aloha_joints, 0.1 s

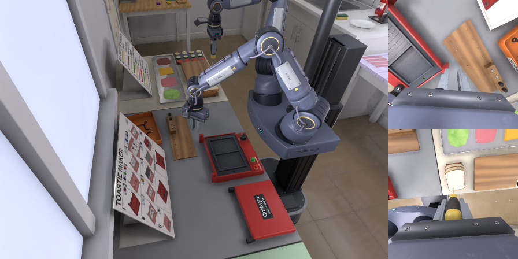R joints -31 -10 -36 105 -26 82 -1, 319 -354 1110, 0 0 -100, 0 -100 0, 29. L joints -45 52 -36 87 11 54 61, 497 40 928, 0 0 -100, 75 -66 0, 20. Torso joints 524. Base. Camera 662 840 1691, -14 -71 -69, -98 20 -1
[-0.783, 0.912, -0.625, 1.520, 0.187, 0.948, 1.070, 0.18, -0.536, -0.179, -0.629, 1.838, -0.460, 1.429, -0.023, 0.27, 0.524, 0.000, 0.000, 0.000]

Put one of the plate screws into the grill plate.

[-0.790, 0.994, -0.648, 1.393, 0.241, 1.010, 1.232, 0.18, -0.536, -0.179, -0.629, 1.837, -0.459, 1.430, -0.024, 0.00, 0.524, 0.000, 0.000, 0.000]
